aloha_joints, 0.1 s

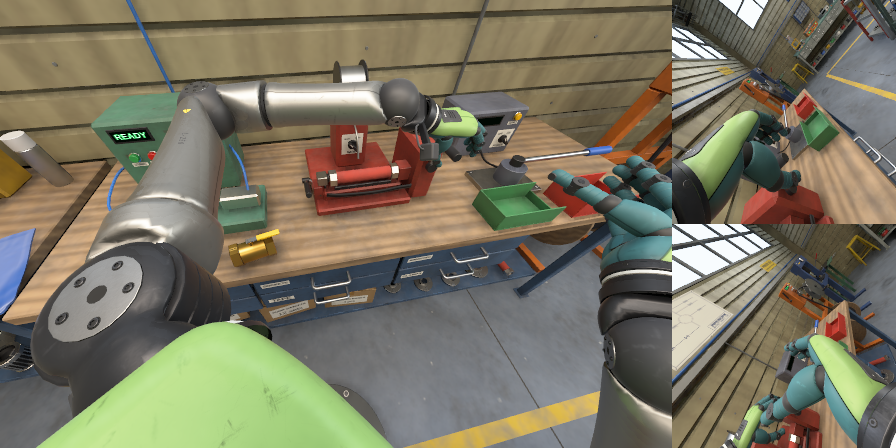R joints 31 13 -30 136 -6 -65 123, 519 -28 1267, 56 82 14, 82 -57 -2, 96, tips 15 -12 123, 21 106 124, 4 106 125, -13 107 122, -28 104 102. L joints 98 56 -92 107 62 -38 23, 632 169 1151, 46 -7 -89, -67 63 -39, 58, tips 15 -11 124, 21 -84 126, 4 -83 125, -13 -84 122, -28 -85 110. Camera 107 53 1449, 48 45 -75, 68 -73 0
[1.708, 0.977, -1.609, 1.874, 1.087, -0.656, 0.393, 0.60, 0.015, -0.011, 0.124, 0.021, -0.084, 0.126, 0.004, -0.083, 0.125, -0.013, -0.084, 0.122, -0.028, -0.085, 0.110, 0.542, 0.229, -0.524, 2.375, -0.100, -1.133, 2.147, 1.00, 0.015, -0.012, 0.123, 0.021, 0.106, 0.124, 0.004, 0.106, 0.125, -0.013, 0.107, 0.122, -0.028, 0.104, 0.102]

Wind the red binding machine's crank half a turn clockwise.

done
